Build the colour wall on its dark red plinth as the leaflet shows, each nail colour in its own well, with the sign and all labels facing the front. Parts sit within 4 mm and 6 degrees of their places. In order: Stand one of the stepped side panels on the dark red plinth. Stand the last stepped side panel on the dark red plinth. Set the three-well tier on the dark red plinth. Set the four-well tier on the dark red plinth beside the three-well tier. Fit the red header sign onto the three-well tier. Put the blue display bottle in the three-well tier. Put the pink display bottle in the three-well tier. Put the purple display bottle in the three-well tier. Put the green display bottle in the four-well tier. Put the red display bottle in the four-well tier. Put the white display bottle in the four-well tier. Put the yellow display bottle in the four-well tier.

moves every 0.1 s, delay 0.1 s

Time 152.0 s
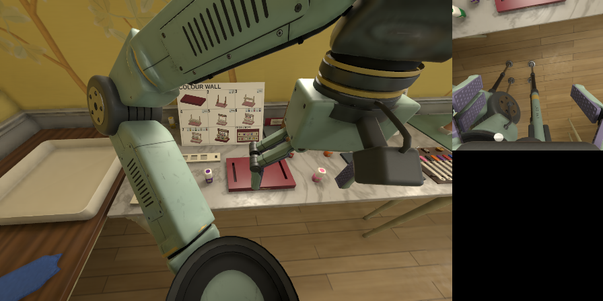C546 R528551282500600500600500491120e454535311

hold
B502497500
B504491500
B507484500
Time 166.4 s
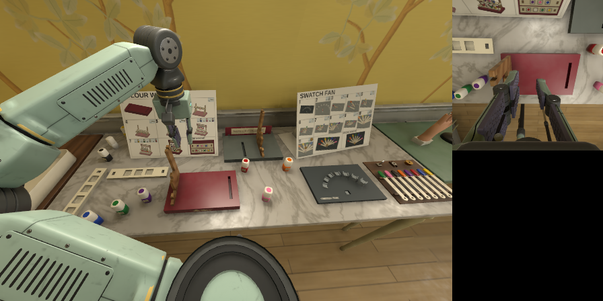C546 R471580340500600502600500506026e421543269

R545512502
R540511502
R531509501
R521506501
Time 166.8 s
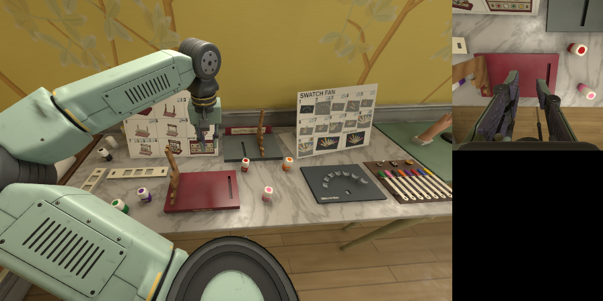C546 R487585340499600501600500506026e425540276

R510502501
hold
hold
hold
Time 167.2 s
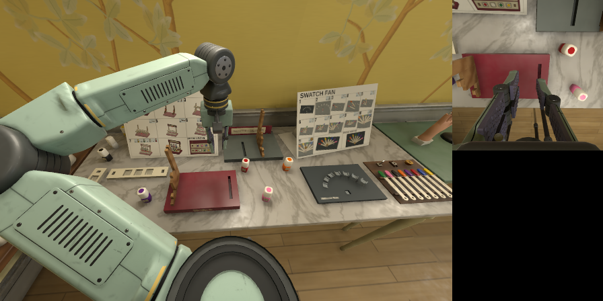C546 R493586341500600502600500506026e426539280

hold
B499498500
B495490500
B491482500
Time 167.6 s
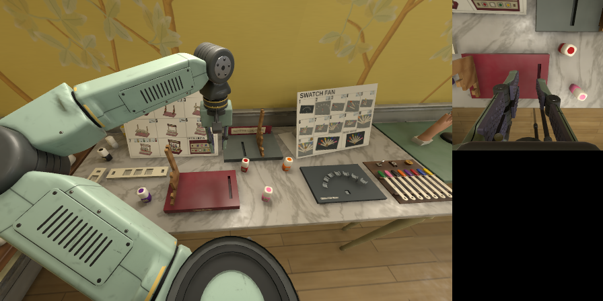C546 R493586341500600501600500506026e426539280

B489478500
B490482500
B495491500
hold
